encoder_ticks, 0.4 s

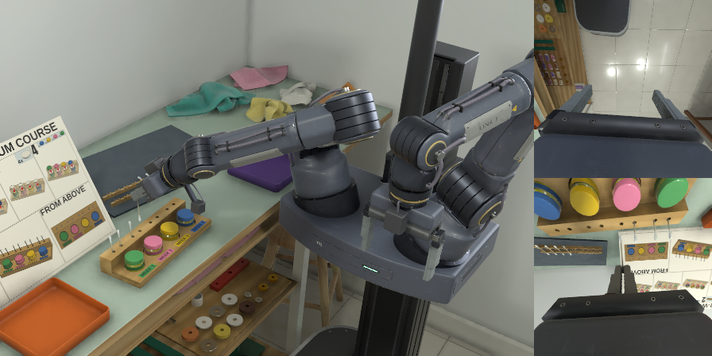R joints -53 73 -91 115 23 25 53, 429 -405 145, 11 -75 -65, 99 15 0, 4. L joints -13 8 1 100 -20 78 20, 396 205 263, 0 0 -100, 0 100 0, 110. Torso joints 505. Base. Camera 1292 570 977, -69 -50 -52, -61 79 5
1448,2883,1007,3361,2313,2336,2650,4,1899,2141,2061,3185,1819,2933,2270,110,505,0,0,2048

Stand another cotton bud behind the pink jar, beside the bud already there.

1455,2903,1026,3362,2325,2318,2662,0,1899,2141,2061,3185,1820,2933,2270,110,505,0,0,2048
